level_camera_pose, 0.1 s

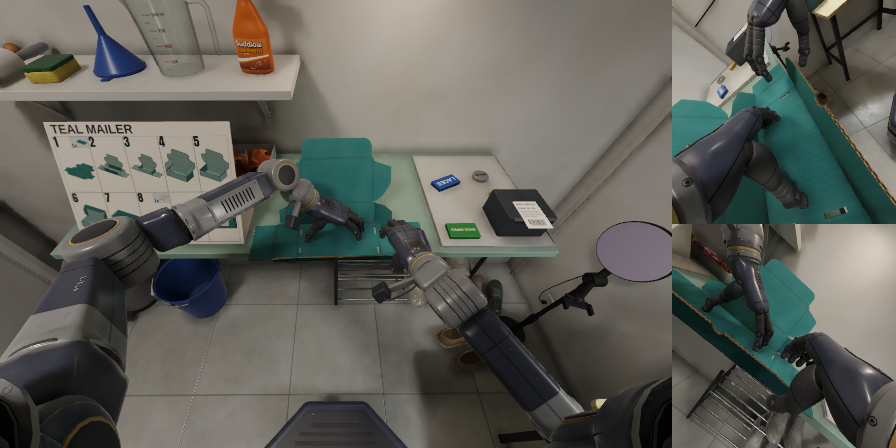R 127 514 366, -9 90 43, -19 -44 88, 62, tips 15 8 124, 21 85 125, 4 85 125, -12 86 121, -27 88 109. L -8 554 433, -1 100 1, -100 -1 -8, 96, tips 15 19 119, 21 -116 118, 1 -120 116, -13 -118 115, -28 -115 95. Base. Head 0 49. Camera 563, 0 75 66, 100 0 0
R532629342491590543481456588062t500500500i500500500m500500500r500500500l500500500 L498639358499600501400499492096t500500500i500500500m500500500r500500500l500500500 B500500500 E500500

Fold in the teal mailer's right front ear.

R537628346489589544479454586062r500499500 L498641358496600500400496493096t501498501i501501501m502503502
